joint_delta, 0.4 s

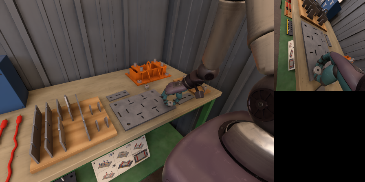R joints 32 45 -6 123 -82 -39 1, 411 -134 19, 14 -14 -98, 70 71 0, 22, tips 15 27 124, 25 64 125, 6 64 125, -10 42 56, -22 41 51. Torso joints 770. Base. Camera 60 273 434, 71 -42 -56, -50 -87 1

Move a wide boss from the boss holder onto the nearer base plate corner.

R501512501498513499484485t502515496i497491498m500493497r500500500l500501500 B500500500
